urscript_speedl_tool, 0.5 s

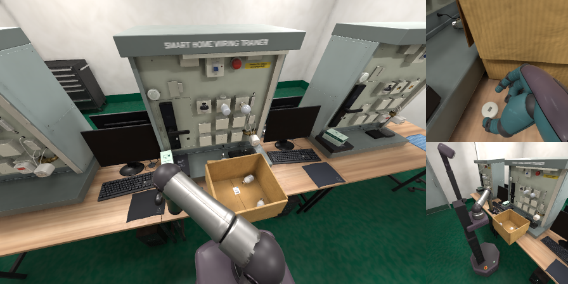R -116 899 489, -14 71 69, 98 0 20, 32, tips 15 14 125, 15 79 126, 6 44 74, -10 40 66, -21 39 59. Base. Head -12 43. Camera 950, 0 68 73, 100 0 0

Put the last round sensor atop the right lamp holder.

speedl(in_tool([-0.017, 0.004, 0.060, 0.00, 0.00, 0.00]), a=5)
rq_move(170)
set_thumb([0.000, 0.000, 0.000])
set_index([0.000, 0.000, 0.000])
set_middle([0.000, 0.000, 0.000])
set_ring([0.000, 0.000, 0.000])
set_little([0.000, 0.000, 0.000])
set_base([0.000, 0.000, 0.000])
set_head([0.00, 0.00])
